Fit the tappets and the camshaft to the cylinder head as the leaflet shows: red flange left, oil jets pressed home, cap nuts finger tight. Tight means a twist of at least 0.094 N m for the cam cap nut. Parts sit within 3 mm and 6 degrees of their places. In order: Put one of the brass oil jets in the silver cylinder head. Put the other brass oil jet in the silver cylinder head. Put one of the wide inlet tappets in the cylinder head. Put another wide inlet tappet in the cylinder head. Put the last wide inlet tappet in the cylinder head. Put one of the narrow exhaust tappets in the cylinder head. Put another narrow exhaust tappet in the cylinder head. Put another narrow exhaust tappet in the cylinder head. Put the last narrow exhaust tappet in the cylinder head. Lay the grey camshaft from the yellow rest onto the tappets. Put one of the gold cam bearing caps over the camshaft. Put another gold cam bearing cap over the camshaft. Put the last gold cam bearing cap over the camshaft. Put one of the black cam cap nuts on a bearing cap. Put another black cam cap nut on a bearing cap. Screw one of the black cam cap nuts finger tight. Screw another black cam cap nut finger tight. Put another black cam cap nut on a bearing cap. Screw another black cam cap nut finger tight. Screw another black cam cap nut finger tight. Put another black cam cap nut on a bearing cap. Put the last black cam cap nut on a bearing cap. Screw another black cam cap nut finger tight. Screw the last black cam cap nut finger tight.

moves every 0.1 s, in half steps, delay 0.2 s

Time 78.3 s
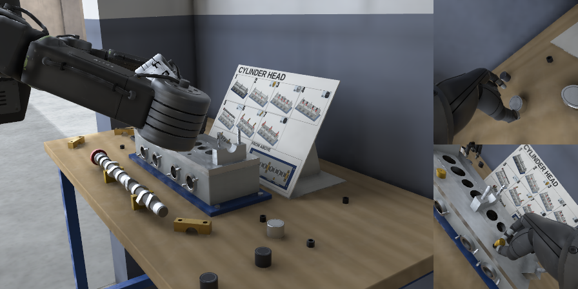C517 R480577506500600500568500573005t513526604i514549605m505538553r491536547l482535542e481537414 L477596621500600500425500434036t512494605i512427605m505464562r492467555l482468550e390528584

R498508500 L496524498i500505500
R498504498 Lt500497500i500505500
L498502498i500505500
Lt500497500i500505500
Lt500497500i500505500
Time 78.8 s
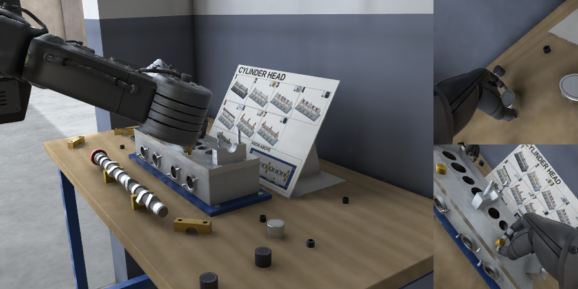C517 R480579506500600500568500573005t513526604i514549605m505538553r491536547l482535542e482535414 L476603621500600500425500434029t513490605i512434605m505464562r492467555l482468550e392533581

Lt500496500i500505500
Lt500495500i500506500
Lt500495500i500506500
Lt500499500i500502500
Lt501490498i502510497m500500499r500500499
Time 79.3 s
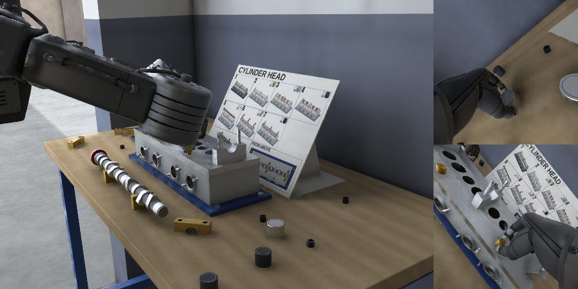C517 R480579506500600500568500573005t513526604i514549605m505538553r491536547l482535542e482535414 L476603621500600500425500434021t513486605i512441606m505464562r492467555l482468550e392533581

L496496498t501480495i503519493m500500497r500500498l501500498
Lt502473492i504524490r500500497
L496496500m500500497l501500498
Lt502473492i503524491m500500497r500500498l501500498
Lt503474492r500500498
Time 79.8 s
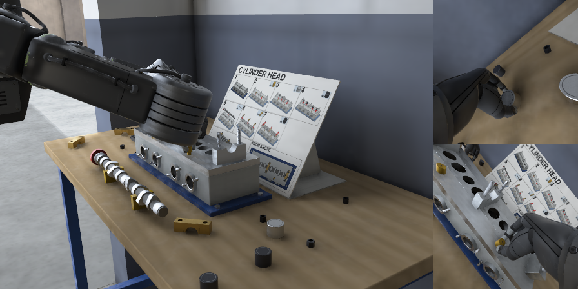C517 R480579506500600500568500573005t513526604i514549605m505538553r491536547l482535542e482535414 L476603621500600500425500434018t513484604i514443605m506464560r492467553l483468548e392533581

Lm500500497r500500498l500500498
hold
R498502500 Lm500500497r500500498l500500498
R498508500
R498510498
